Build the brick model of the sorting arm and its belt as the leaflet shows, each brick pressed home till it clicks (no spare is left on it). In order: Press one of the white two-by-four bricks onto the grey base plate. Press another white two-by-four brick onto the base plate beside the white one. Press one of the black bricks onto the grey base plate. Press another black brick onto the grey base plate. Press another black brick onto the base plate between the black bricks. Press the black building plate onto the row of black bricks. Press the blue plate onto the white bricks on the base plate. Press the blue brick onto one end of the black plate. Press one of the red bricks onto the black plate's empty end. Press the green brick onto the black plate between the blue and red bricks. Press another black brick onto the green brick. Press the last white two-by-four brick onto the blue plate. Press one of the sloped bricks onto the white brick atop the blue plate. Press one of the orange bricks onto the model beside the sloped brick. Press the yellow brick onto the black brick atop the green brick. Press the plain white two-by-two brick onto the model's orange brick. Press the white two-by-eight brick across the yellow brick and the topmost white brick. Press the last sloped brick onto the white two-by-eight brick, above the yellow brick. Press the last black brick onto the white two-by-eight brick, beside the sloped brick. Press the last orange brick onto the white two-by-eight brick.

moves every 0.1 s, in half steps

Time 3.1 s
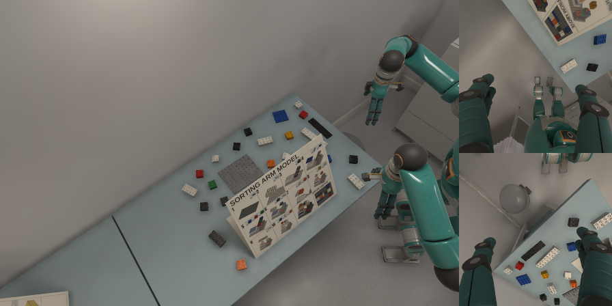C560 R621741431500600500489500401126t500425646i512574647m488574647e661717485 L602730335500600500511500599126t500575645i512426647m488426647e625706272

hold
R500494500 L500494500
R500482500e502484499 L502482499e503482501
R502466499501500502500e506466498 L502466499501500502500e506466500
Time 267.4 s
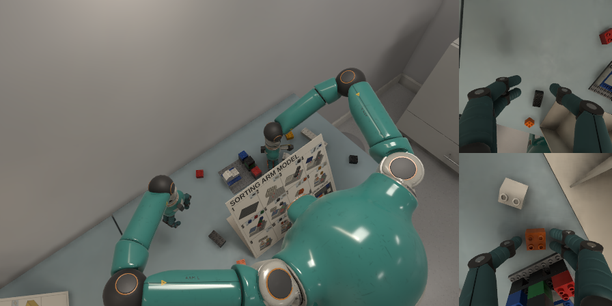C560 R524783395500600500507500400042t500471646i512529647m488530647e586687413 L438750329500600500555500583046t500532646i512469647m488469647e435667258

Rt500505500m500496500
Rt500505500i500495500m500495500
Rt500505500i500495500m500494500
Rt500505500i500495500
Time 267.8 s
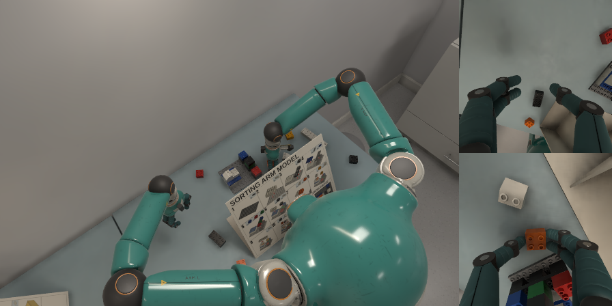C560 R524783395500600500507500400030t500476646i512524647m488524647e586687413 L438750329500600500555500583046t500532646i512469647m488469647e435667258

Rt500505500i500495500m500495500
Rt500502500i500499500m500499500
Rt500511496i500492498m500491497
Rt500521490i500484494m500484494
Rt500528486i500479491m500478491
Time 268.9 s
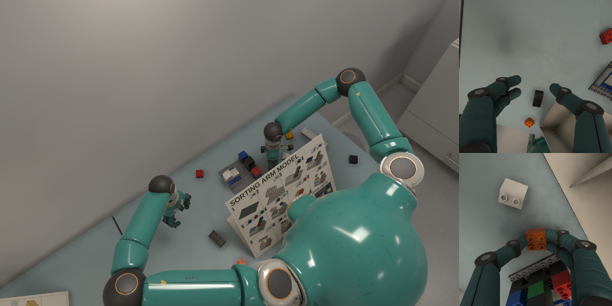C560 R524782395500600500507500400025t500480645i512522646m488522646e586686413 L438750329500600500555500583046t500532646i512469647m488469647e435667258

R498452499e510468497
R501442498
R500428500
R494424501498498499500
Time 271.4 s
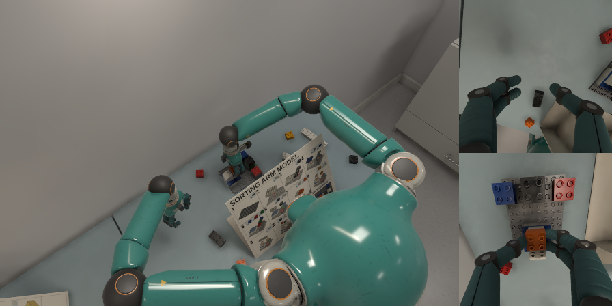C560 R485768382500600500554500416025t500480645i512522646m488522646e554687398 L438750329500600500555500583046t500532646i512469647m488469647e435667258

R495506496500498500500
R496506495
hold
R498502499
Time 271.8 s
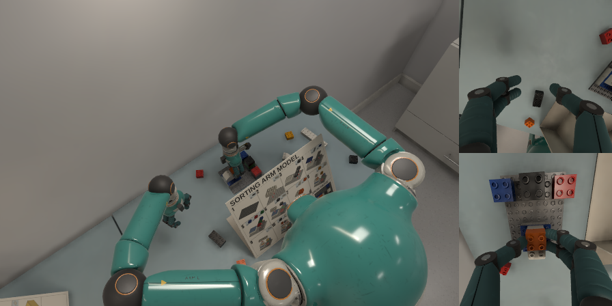C560 R484769382500600500555500417025t500480645i512522646m488522646e554688398 L438750329500600500555500583046t500532646i512469647m488469647e435667258

hold
R500502500
hold
hold
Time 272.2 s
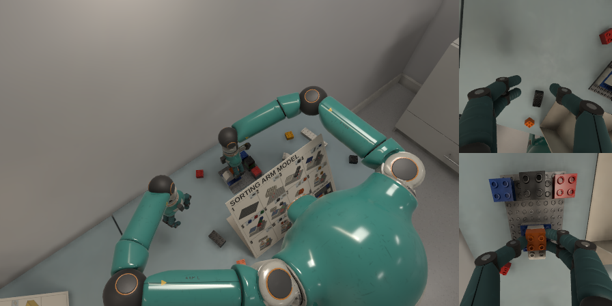C560 R484769381500600500555500417025t500480645i512522646m488522646e554688398 L438750329500600500555500583046t500532646i512469647m488469647e435667258

R498502499
hold
hold
hold
R500500497
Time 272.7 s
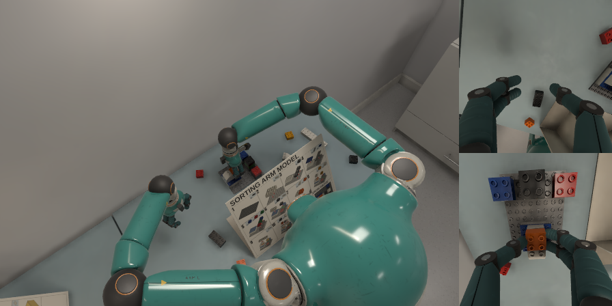C560 R484769381500600500555500417025t500480645i512522646m488522646e553688397 L438750329500600500555500583046t500532646i512469647m488469647e435667258

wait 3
R500502500t500525489i500478491
hold
hold
R500504500
R500506500
hold
R500506500
R500508500
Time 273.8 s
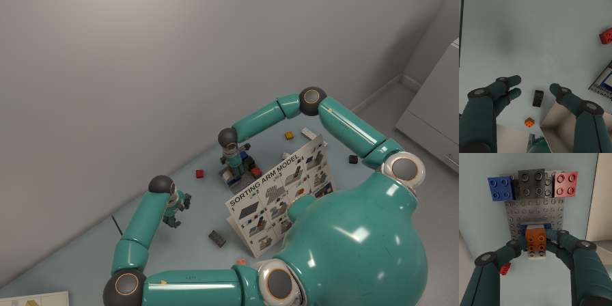C560 R484769381500600500555500417025t500480645i512522646m488522646e553688397 L438750329500600500555500583046t500532646i512469647m488469647e435667258

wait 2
R500510500
R500512500
R500514500
R500514500
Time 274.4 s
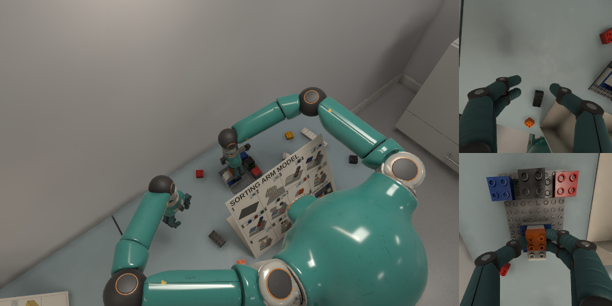C560 R484770381500600500555500417025t500480645i512522646m488522646e553688397 L438750329500600500555500583046t500532646i512469647m488469647e435667258

R500516500
R500518500
R500522500
R500524500t500526488i500480493
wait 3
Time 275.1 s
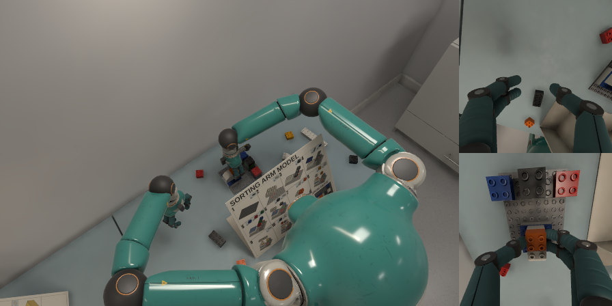C560 R484770381500600500555500417025t500480644i512522645m488522646e553689397 L438750329500600500555500583046t500532646i512469647m488469647e435667258

R500516500
R500510500
R498504499
R498500499t500520492i500484495m500484495
Rt500507498i500494499m500494499
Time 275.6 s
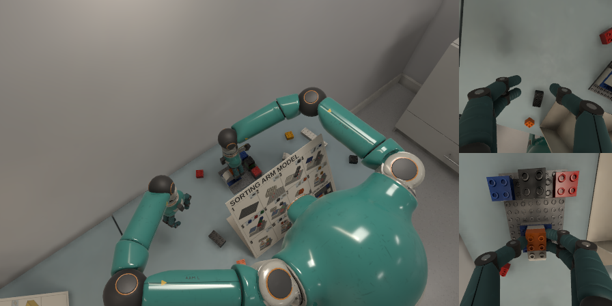C560 R484770381500600500555500417025t500480645i512522646m488522646e553689397 L438750329500600500555500583046t500532646i512469647m488469647e435667258

Rt500499500i500501500m500501500
Rt500498500i500502500m500502500
R500502500t500497500i500503500m500503500
Rt500497500i500504500m500504500
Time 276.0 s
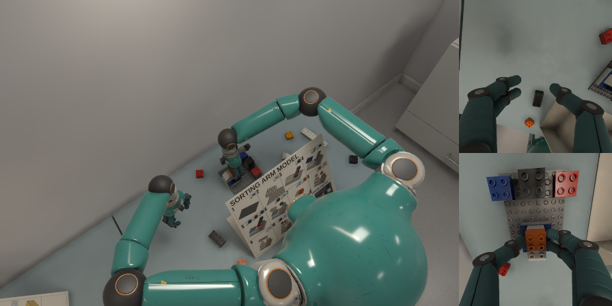C560 R484770381500600500555500417032t500476645i512525646m488525646e553689397 L438750329500600500555500583046t500532646i512469647m488469647e435667258

Rt500491500i500507500m500507500
Ri500505500m500505500
hold
Rt500498500
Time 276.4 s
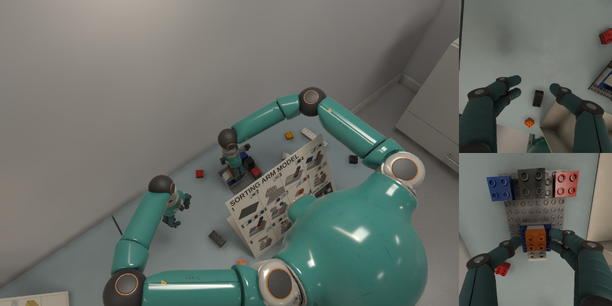C560 R484770381500600500555500417045t500468645i512530646m488530647e553689397 L438750329500600500555500583046t500532646i512469647m488469647e435667258

Rm500501500
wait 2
R500488500
R502474501
R511462508500502500500i500501500
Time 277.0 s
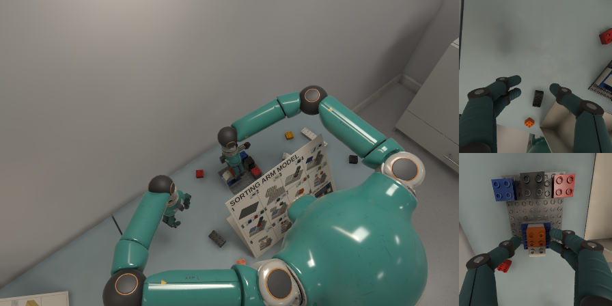C560 R484766381500600500555500417045t500468645i512530646m488531647e554687397 L438750329500600500555500583046t500532646i512469647m488469647e435667258

R524464518500504500500
R542478534500506500500
R556494545498508499500e555482534
R564504551498510499500
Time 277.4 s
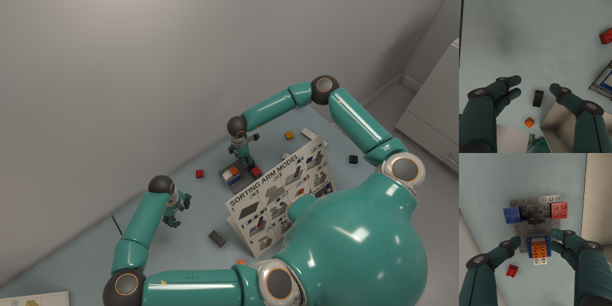C560 R494762389500600500551500414046t500468645i512531646m488531647e562682403 L438750329500600500555500583046t500532646i512469647m488469647e435667258

R567504550500510500500
R569504551500510500500
R568504556500510500500
R566504555498510499500
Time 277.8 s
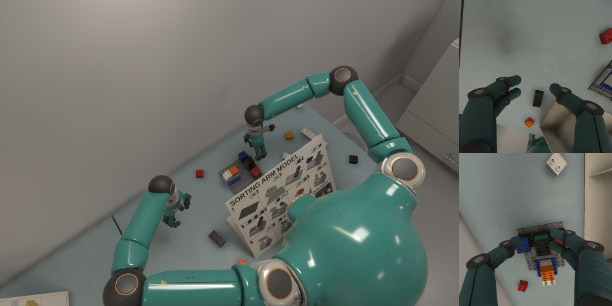C560 R509763401499600500544500410046t500468645i512531646m488531647e577680410 L438750329500600500555500583046t500532646i512469647m488469647e435667258

R568504553500510497500
R569504554501510498500
R569504554500510500500e568492513
R568504553500510500500
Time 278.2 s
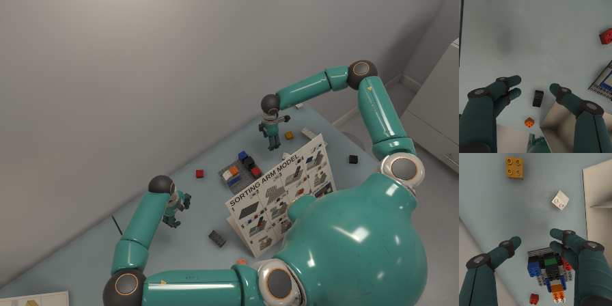C560 R524764412500600500537500407046t500468645i512531646m488531647e592679414 L438750329500600500555500583046t500532646i512469647m488469647e435667258

R567504550500510500500
R569504551500510500500
R566504552498510499500
R563504549500510500500
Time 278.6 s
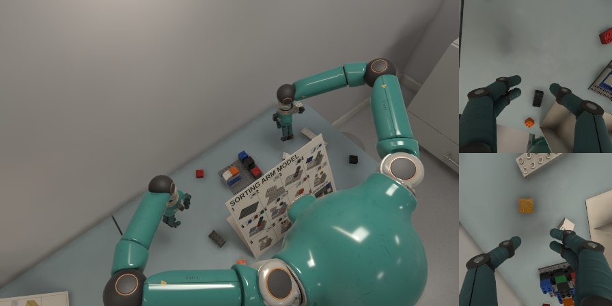C560 R538765424499600499530500405046t500468645i512531646m488531647e606680415 L438750329500600500555500583046t500532646i512469647m488469647e435668258

R560508547501508498500
R545522536501506498500
R528534523
R513540512500502500500e499512502
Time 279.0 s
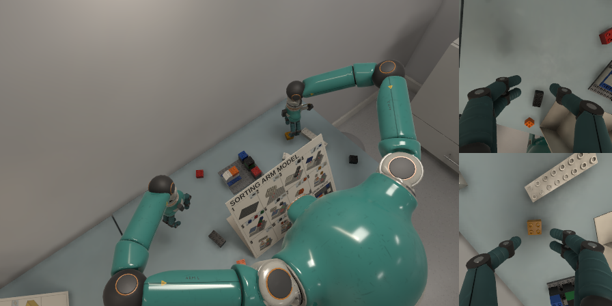C560 R547770430500600500526500403046t500468645i512531646m488531647e614682415 L438750329500600500555500583046t500532646i512469647m488469647e435668258

R504536505
R500526500
R500520497
R498510499
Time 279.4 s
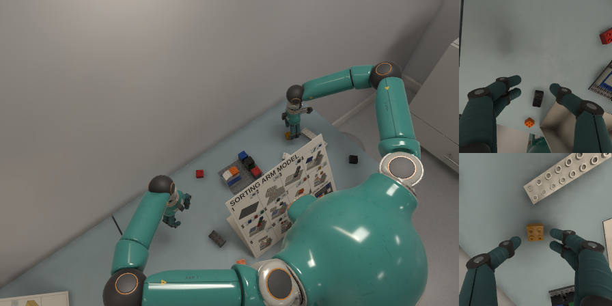C560 R547775430500600500526500403046t500468645i512531646m488531647e613684415 L438750329500600500555500583046t500532646i512469647m488469647e435667258

R498506499
hold
R499502502
hold
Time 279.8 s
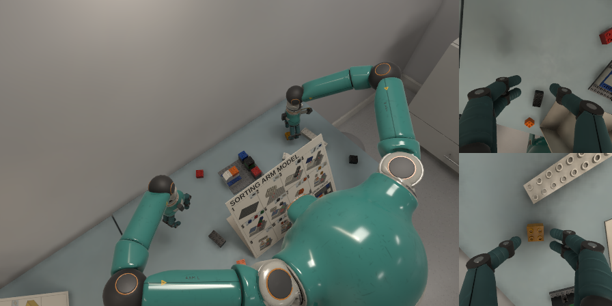C560 R547776431500600500526500403046t500468645i512531646m488531647e612684415 L438750329500600500555500583046t500532646i512469647m488469647e436667258

R500500500
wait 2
R500508500
R500516500
R500522500
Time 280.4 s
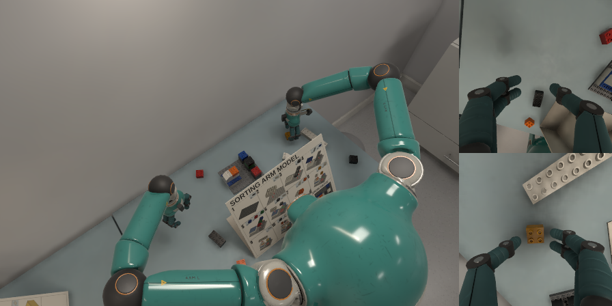C560 R547778431500600500526500403046t500468645i512531646m488531647e612685415 L438750329500600500555500583046t500532646i512469647m488469647e436667258

R499522502
R500520500
R500516500
R500512500
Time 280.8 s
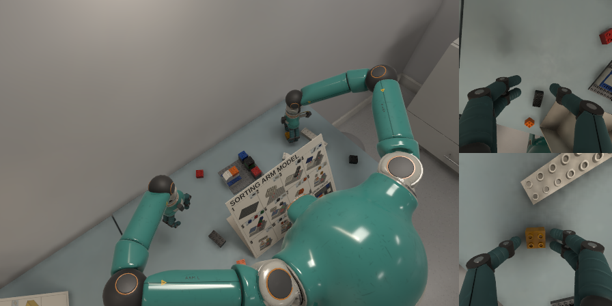C560 R547782431500600500526500403046t500468645i512531646m488531647e611687416 L438750329500600500555500583046t500532646i512469647m488469647e436667258

R500510500
hold
hold
Rt500504500i500497500m500496500
Ri500496500m500495500
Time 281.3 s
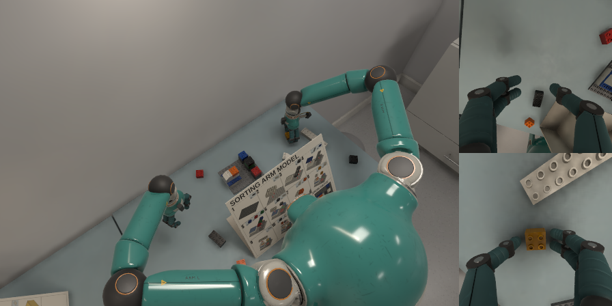C560 R547783431500600500526500403045t500469645i512531646m488530647e610688416 L438750329500600500555500583046t500532646i512469647m488469647e436667258

Rt500504500
Rt500504500i500496500m500495500
Rt500504500i500496500m500495500
Rt500504500i500496500m500495500
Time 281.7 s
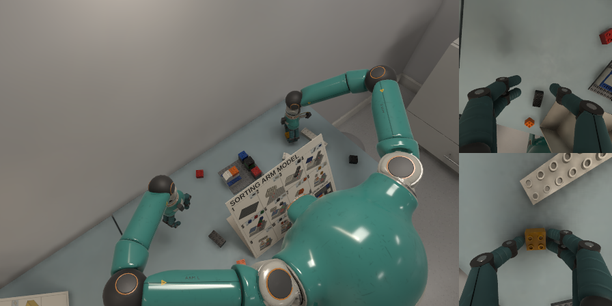C560 R547783431500600500526500403035t500473645i512526646m488525646e610688416 L438750329500600500555500583046t500532646i512469647m488469647e436667258

Rt500504500i500496500m500495500
Rt500504500i500496500m500495500
Rt500499500i500496500m500501500
Rt500501500i500500501m500499500
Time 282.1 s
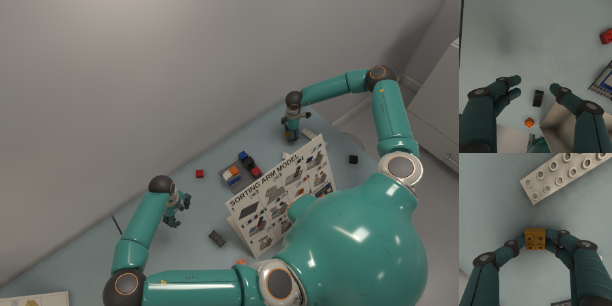C560 R547783431500600500526500403029t500476646i512523646m488522647e610688416 L438750329500600500555500583046t500532646i512469647m488469647e436667258

Rt500511496i500493498m500491497
Rt500522491i500486495m500483494
Rt500528487i500480492m500478491
R500498500t500526489
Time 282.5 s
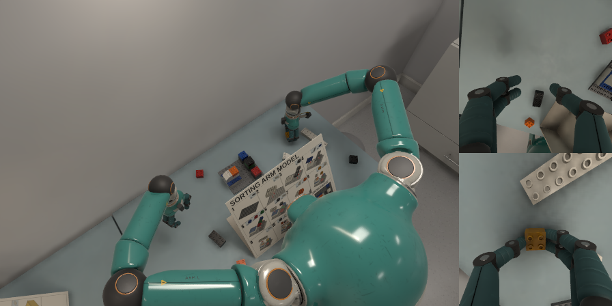C560 R547783431500600500526500403026t500478644i512522646m488521646e610688416 L438750329500600500555500583046t500532646i512469647m488469647e436667258

R500486500i500480493m500478492
R500470500
R500452500
R498438499
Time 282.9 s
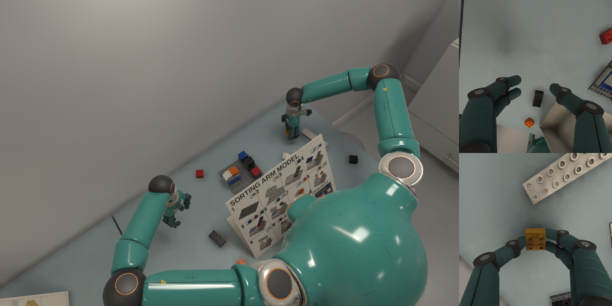C560 R547779431500600500526500403025t500479644i512521646m488521646e612685415 L438750329500600500555500583046t500532646i512469647m488469647e436667258

R500426497
R498422496
R487424488500498500500e500462493
R471434476498494499500
